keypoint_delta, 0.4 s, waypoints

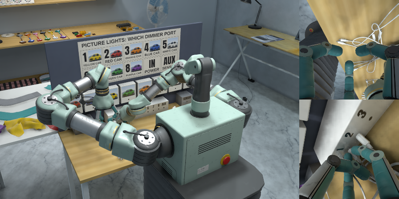R -156 880 1435, -41 66 62, 30 75 -59, 19, tips 0 28 103, 8 9 147, -12 5 148. L -205 737 1163, 0 100 -1, -65 0 76, 28, tips 0 22 132, 19 -11 133, -19 -11 132. Base. Camera 924, 0 47 88, 100 0 0

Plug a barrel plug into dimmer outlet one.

R500501501496489510504510494t500500500i509505499m491505499 L499499499498500505503501498t500501500i500500500m501500500 B499500500
